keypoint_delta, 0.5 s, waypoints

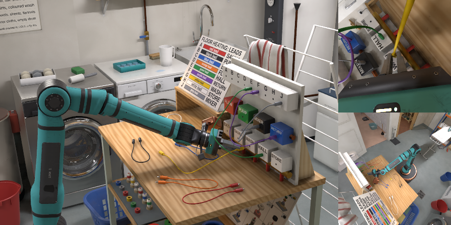R 243 850 1719, 95 25 -16, -17 91 39, 12. Camera 932, -2 37 93, 100 4 0

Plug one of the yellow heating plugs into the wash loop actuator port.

R512500507498511505502489496
